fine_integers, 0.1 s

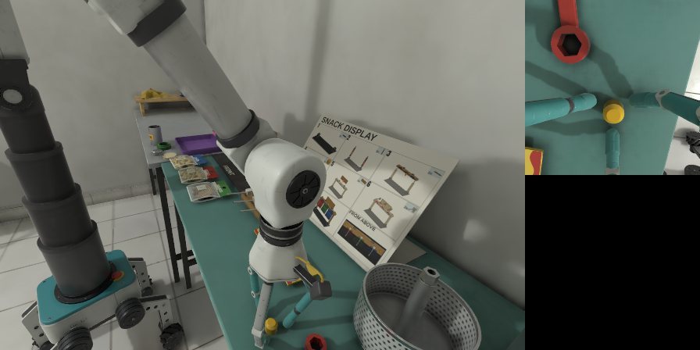R 235 -736 15, 0 0 -100, -80 60 0, 39, tips 0 -26 199, 23 13 199, -22 13 200. Base. Camera 29 -911 441, 62 65 -45, 74 -67 4
23485,-73611,1527,14135,-28053,-24,3903,0,-2606,19920,2257,1319,19916,-2221,1263,19968,0,0,0

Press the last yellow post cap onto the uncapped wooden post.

23509,-73609,1530,14143,-28051,9,3634,0,-2406,19920,2057,1219,19916,-1921,1163,19968,8,-6,2
